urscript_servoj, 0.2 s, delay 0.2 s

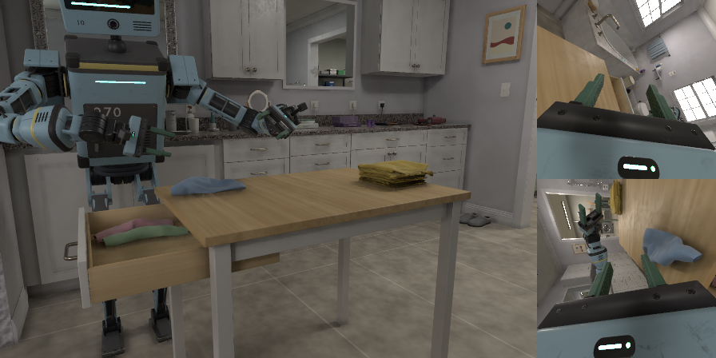R joints 87 27 -76 93 -62 29 18, 510 85 924, 5 96 -28, 23 -28 -93, 50. L joints 52 55 -17 82 -49 47 -28, 621 377 973, 67 -73 -12, -47 -54 70, 74. Torso joints 405. Base. Camera 1630 -150 1017, -87 45 -18, 46 89 -1
servoj([1.5229, 0.4699, -1.3350, 1.6282, -1.0834, 0.5074, 0.3209]) # right
rq_move(139) # right
servoj([0.9145, 0.9673, -0.2902, 1.4384, -0.8625, 0.8183, -0.4860]) # left
rq_move(82) # left
set_torso([0.405])
set_base([0.000, 0.000, 0.0000])

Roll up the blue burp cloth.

servoj([1.5324, 0.4624, -1.3344, 1.6176, -1.1622, 0.5869, 0.1134]) # right
servoj([0.9515, 0.9583, -0.3193, 1.3974, -0.9232, 1.0045, -0.7147]) # left
rq_move(89) # left
